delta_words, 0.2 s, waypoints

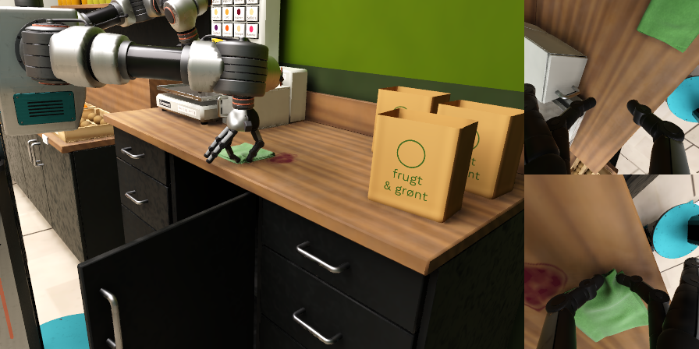R -48 367 1146, 0 100 3, -96 0 -27, 17, tips 0 -20 143, 23 100 132, 0 15 144, -23 99 132. L -183 189 1376, 24 92 31, -41 39 -82, 45, tips 0 32 145, 23 -102 129, 0 -31 147, -23 -102 129. Base. Camera 1264, 1 34 94, 100 -2 0

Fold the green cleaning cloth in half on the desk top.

R right 1 down 1 ccw 2 close 17t500509498i500494505m500490496r500494505 L left 3 up 3 near 1 tipaway 4 cw 11 tipright 1t500500500i500500501m500500500r500500500 B500500500
